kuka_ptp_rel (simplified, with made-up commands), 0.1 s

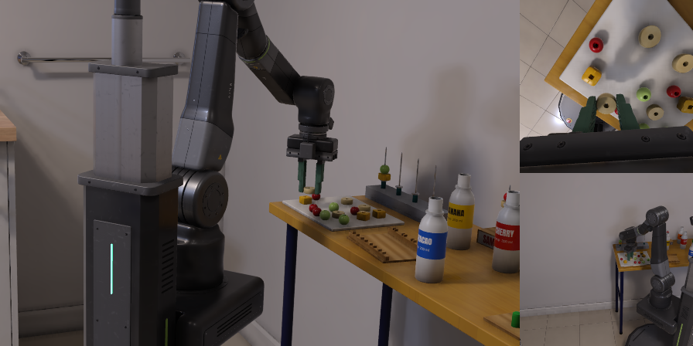R joints 8 20 103 0 57 -12, 423 -116 876, 0 0 -100, 7 -100 0, 28. Torso joints 337. Base. Camera -1405 -838 1352, 88 41 -22, 43 -90 4

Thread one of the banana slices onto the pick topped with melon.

PTP_REL {A1 0.61, A2 0.28, A3 -2.64, A4 0.02, A5 2.32, A6 2.81}
GRIP(22.6)
